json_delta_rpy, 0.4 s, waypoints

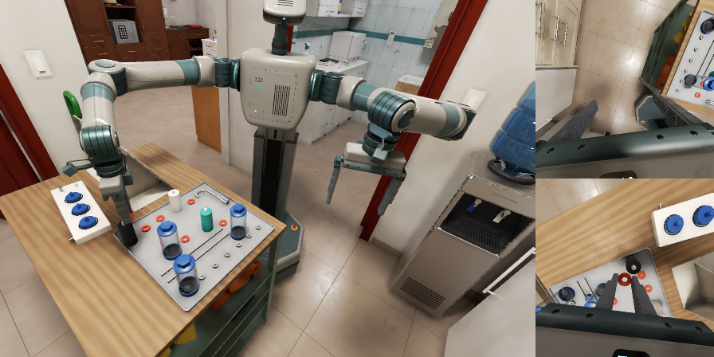R 691 -311 149, 1 0 -100, -82 -57 -1, 31. L 586 347 297, 0 0 -100, 0 -100 0, 128. Base. Camera 1125 201 727, -79 -15 -60, -24 97 8

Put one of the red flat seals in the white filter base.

{"right": {"position": {"x": -46.6, "y": -158.6, "z": 11.7}, "rotation": {"roll": 0.2, "pitch": 0.7, "yaw": -11.0}, "grip": 0.18}, "left": {"position": {"x": 0.3, "y": -0.8, "z": 0.2}, "rotation": {"roll": 0.1, "pitch": -0.1, "yaw": 0.0}}}
